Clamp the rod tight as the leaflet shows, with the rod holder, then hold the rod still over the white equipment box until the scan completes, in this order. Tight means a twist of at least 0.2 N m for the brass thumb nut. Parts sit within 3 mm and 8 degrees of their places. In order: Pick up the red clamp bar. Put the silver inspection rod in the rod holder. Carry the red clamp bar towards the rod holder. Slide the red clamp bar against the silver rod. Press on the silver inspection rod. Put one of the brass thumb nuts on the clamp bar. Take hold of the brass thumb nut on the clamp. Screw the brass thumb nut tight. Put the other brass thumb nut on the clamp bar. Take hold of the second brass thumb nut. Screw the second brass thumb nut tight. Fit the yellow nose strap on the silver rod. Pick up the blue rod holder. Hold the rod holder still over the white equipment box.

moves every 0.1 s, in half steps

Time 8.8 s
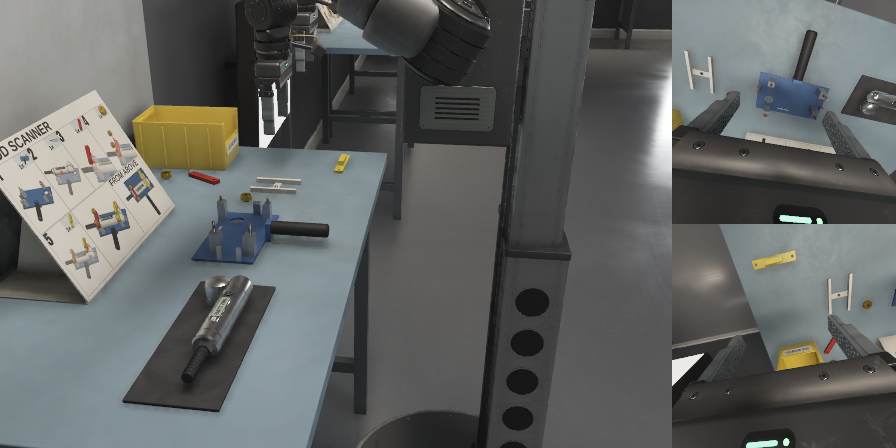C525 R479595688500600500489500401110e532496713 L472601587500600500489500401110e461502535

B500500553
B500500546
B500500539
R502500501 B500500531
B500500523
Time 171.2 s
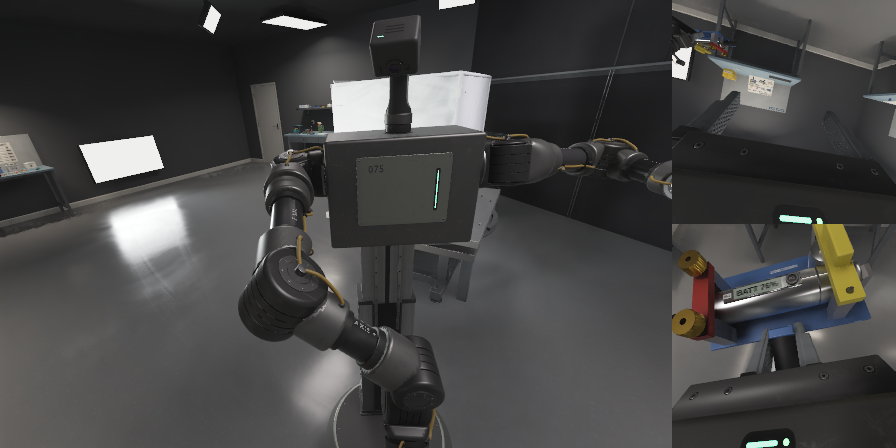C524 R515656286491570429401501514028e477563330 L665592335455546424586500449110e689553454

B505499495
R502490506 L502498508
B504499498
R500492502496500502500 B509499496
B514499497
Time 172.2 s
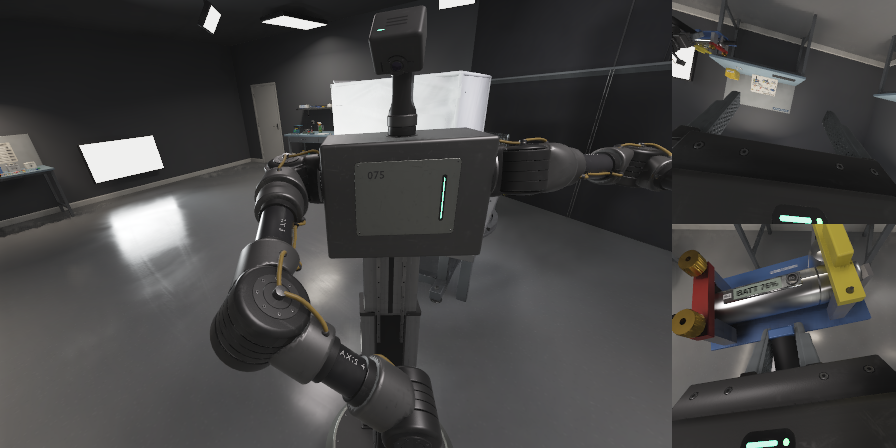C524 R508656270487569429402500517028e471563317 L660592314451545425584500445110e689553431

B539500503
B542500502
B546501501
B550501500
R500492502 B553501497
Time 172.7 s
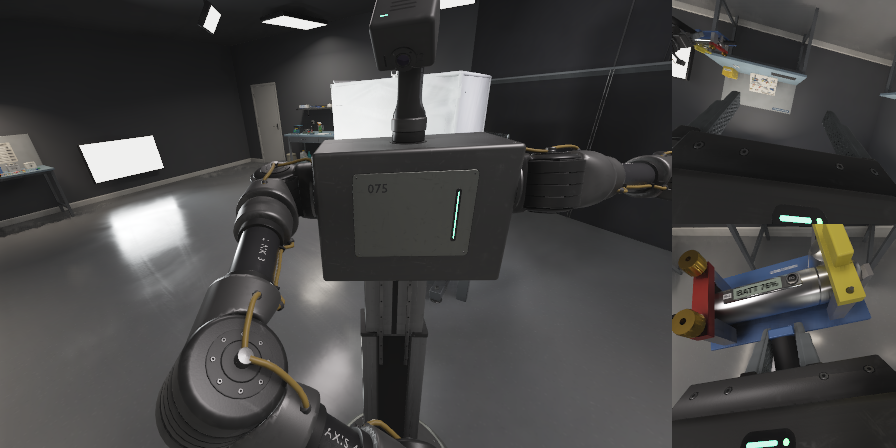C524 R503656247486570430402500520028e468563295 L656592286450545427582500443110e687553405

B555501495
B559501494
B561501493
B564501491
B566501489
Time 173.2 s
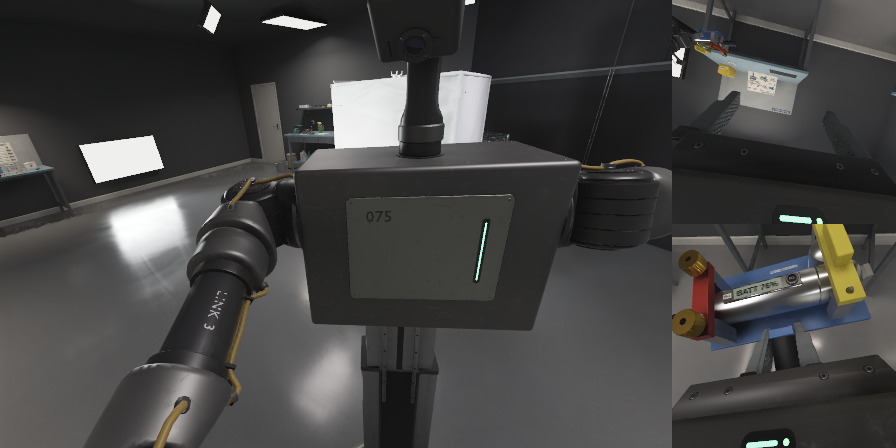C524 R495656215484570430403500523028e461563265 L649592250447545428581500441110e685553368

B568501487
B570501486
B572500485
B573500484
B574500484
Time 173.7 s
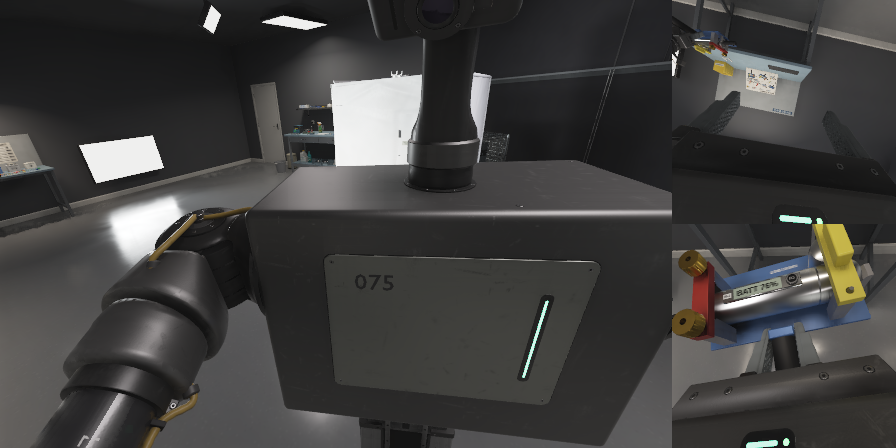C524 R483656178480570431404500527028e452563230 L639592206444545431578500437110e680553323

B575500485
B576500484
B576500485
B577499484
B577499484
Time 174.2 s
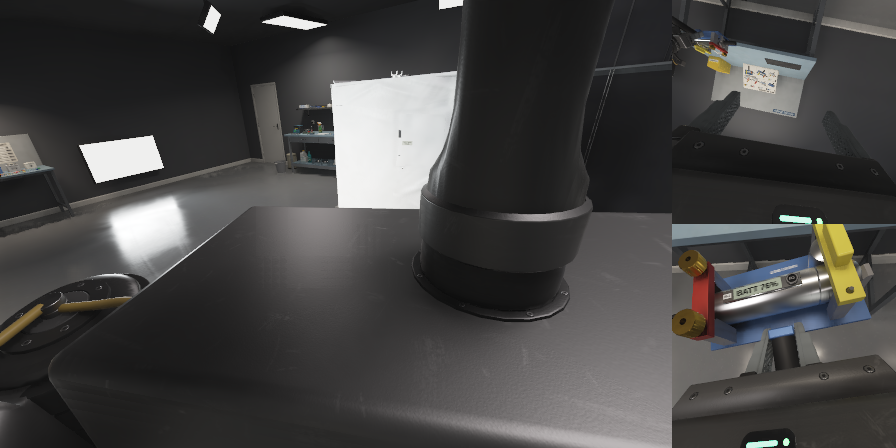C524 R470656145477569432405500532028e440563194 L626592164441545433575500434110e672553275

B576499486
B576500487
B575499486
B574499485
B572499486
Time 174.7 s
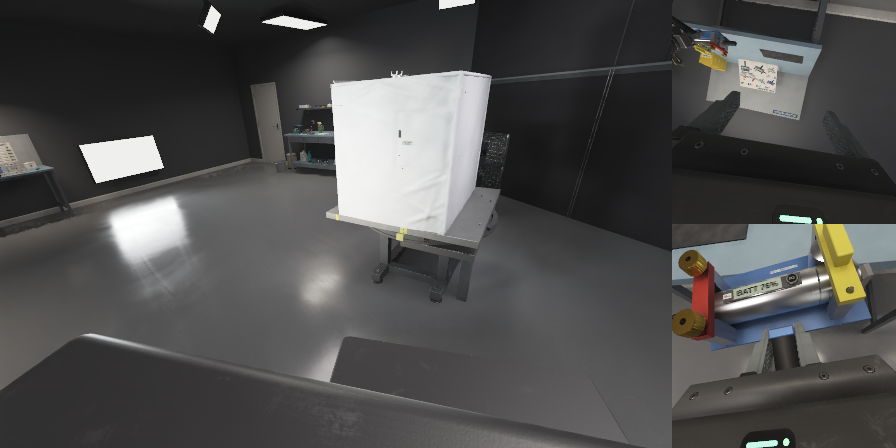C524 R451656104473570433407500537028e425563159 L608592115437545437571500429110e661553227

B570499488
B568499488
B567499488
B564500489
B562500489
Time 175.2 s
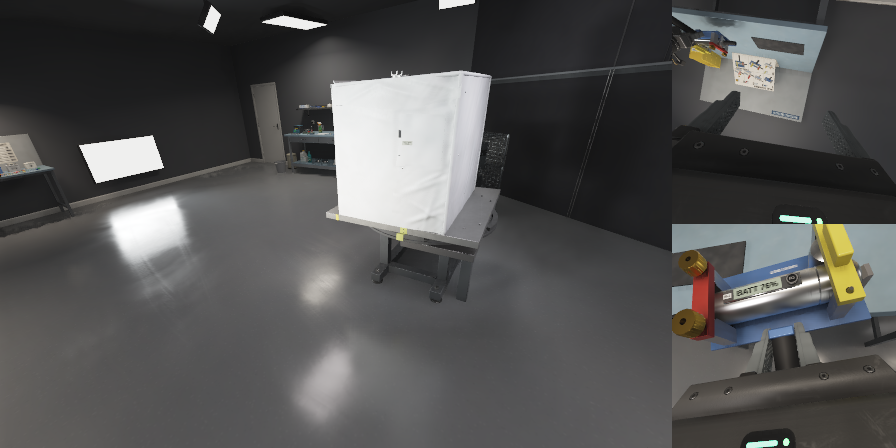C524 R435656072470570435409500541028e411563128 L592592076434545440568500426110e650553185

B559500489
B556499488
B553499489
B550500491
B547500493
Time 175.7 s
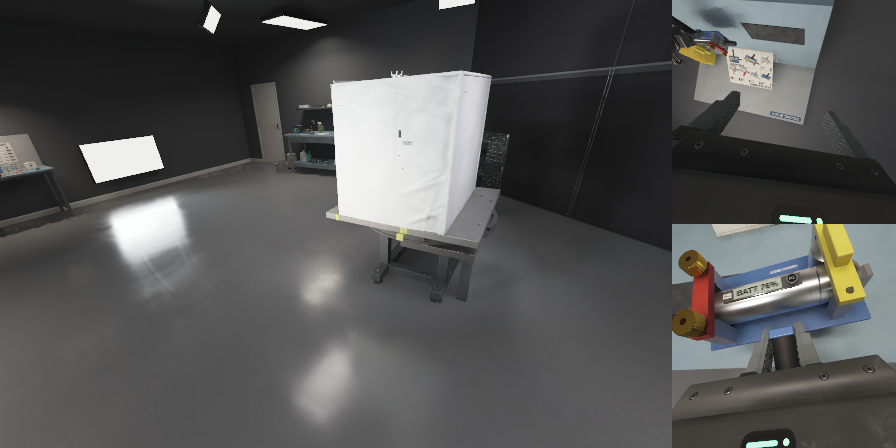C524 R420656047468570436410500545028e398563103 L578592045432546442565500424110e639553151

B543500492
B538500492
B535500494
B531500494
B527500494
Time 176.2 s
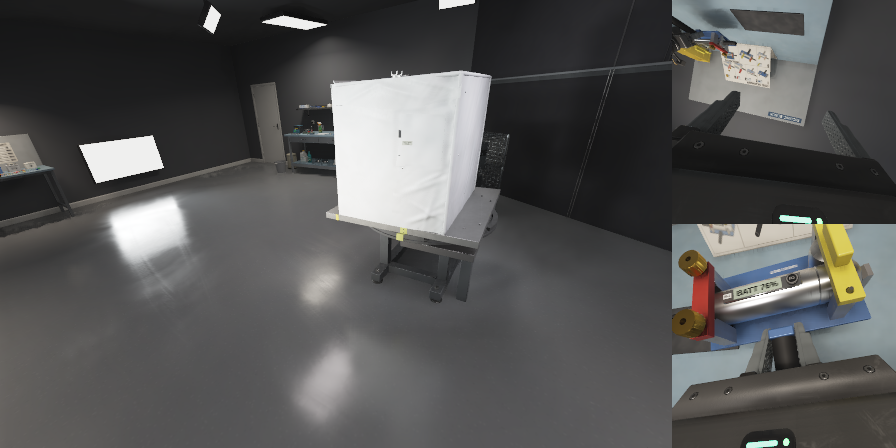C524 R410656031466570437412500547028e389563086 L568592025431546444563500422110e632553128

B523500495
B518500496
B514500498
B510500499
B506500500
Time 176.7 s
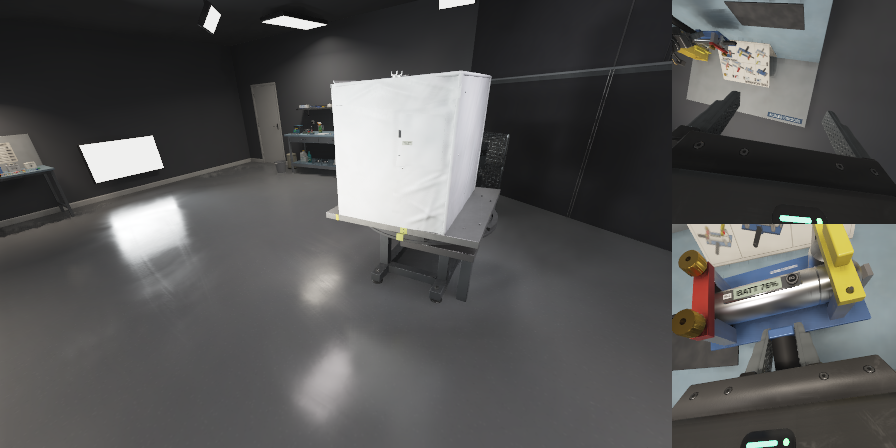C524 R405656024465570437412500548028e385563079 L563592016430546445562500421110e628553118

hold
hold
hold
R496498504 B500500500
R488508504496502502500e484518510
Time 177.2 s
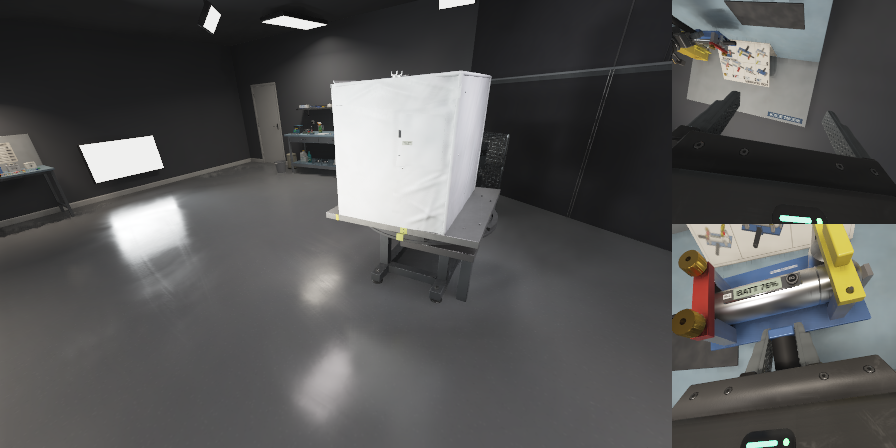C524 R405657024465570437412500548028e384563078 L563592016430545445562500421110e627553117

R472522505496506502500e473534517
R462534505494508502500
R450548507494510502500
R446556508494510502500e473548525
R452560511494508502500e471556529
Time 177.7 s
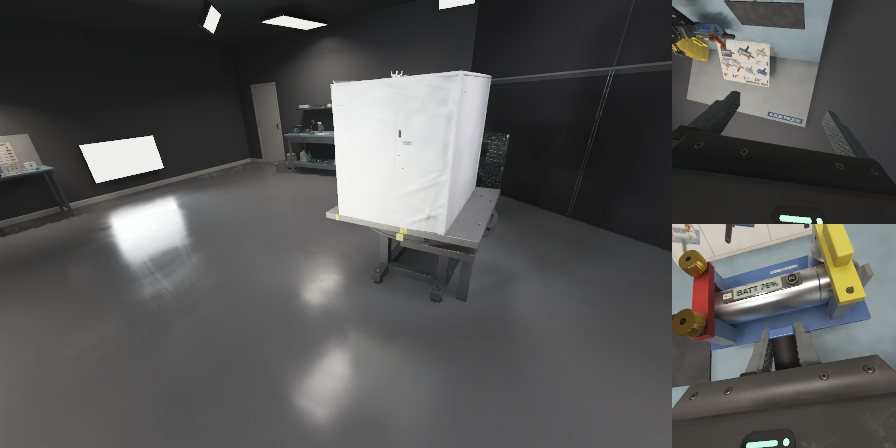C524 R394669025461569439416500554028e379572083 L563592016430545445562500421110e627553117

R464554509494506502500e479556529
R480548505494504502500e495546520
R490542504e503540518
R500530502e506534514
R502518500e504526510
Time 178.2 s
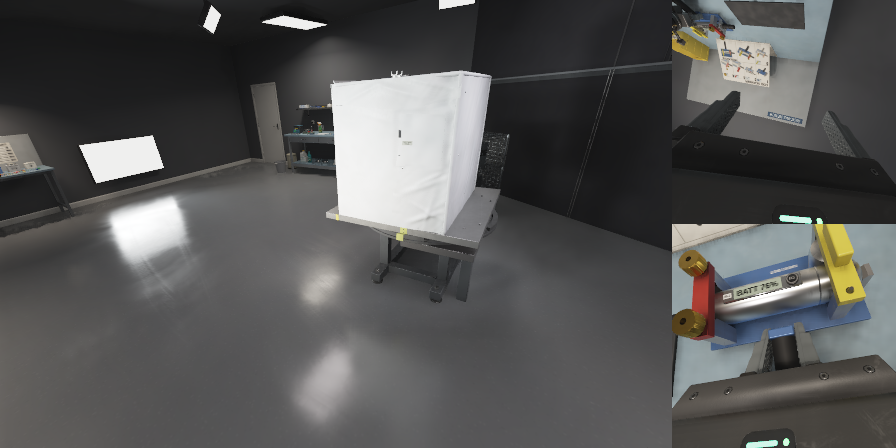C524 R390682026460569440417500556028e377583088 L563592016430545445562500421110e627553117

R502510500
R502508500
hold
hold
hold
R502500502500500500528
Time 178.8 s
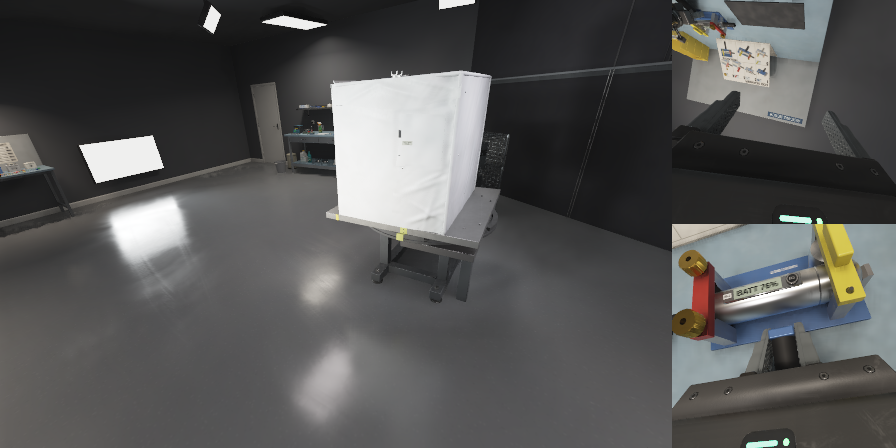C524 R390684026460569440417500556028e378586089 L563592016430545445562500421110e627554117

hold
hold
hold
R500500500
R500490502
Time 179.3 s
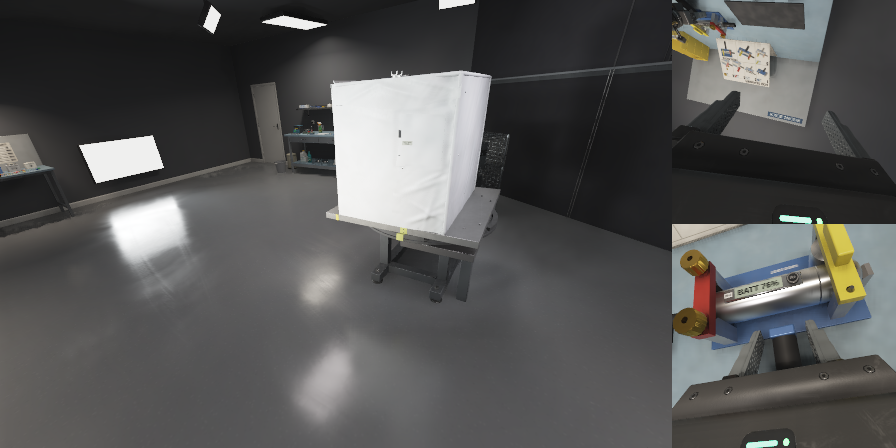C524 R390684026460569440417500556056e378586089 L563592017430545445562500421110e627554117

R502478504
R506460508
R510446512502502500500
R513436520
R519432527
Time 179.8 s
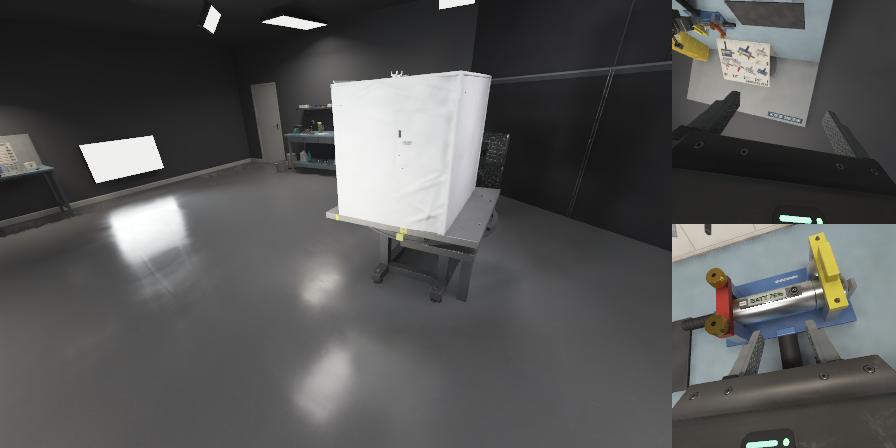C524 R392674028459569440417500556056e373582089 L563592017430545445562500421110e627554117

R521426531
R523422533e486500510
R521428531500500500500e498506504
R519444525e514498490
R516462516500500500500e527472473
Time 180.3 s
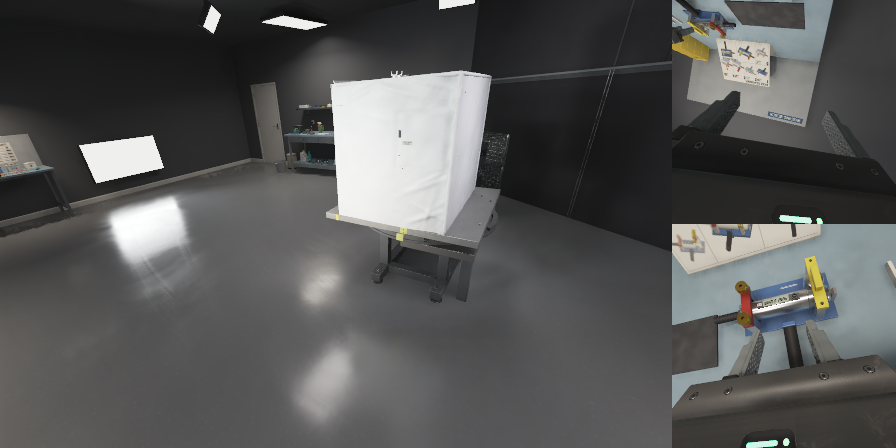C524 R397656036460569440417500556056e370581091 L563592017430545445562500421110e627554117

R508476508e533444461
R500490504e525454471
R496498502e512480486
Re506496496
R498500502
